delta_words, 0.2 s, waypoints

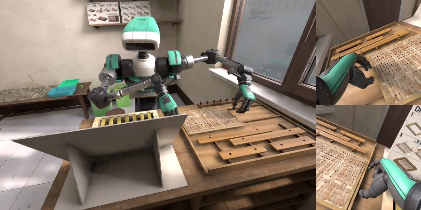R 82 423 603, 34 94 6, 19 0 -98, 51, tips 15 2 124, 15 91 125, 6 44 74, -10 40 66, -21 39 59. L 415 422 665, -34 94 -6, -18 0 98, 25, tips 15 -27 124, 23 -66 125, 6 -67 125, -10 -40 66, -21 -39 59. Base. Camera 476, -2 49 87, 100 4 0

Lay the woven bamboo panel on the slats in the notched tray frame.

R right 0 close 1i500500500m500500500r500500500l500499501 L right 0 close 1t500500500i499501500m500501500r500500499l500501499 B500499500
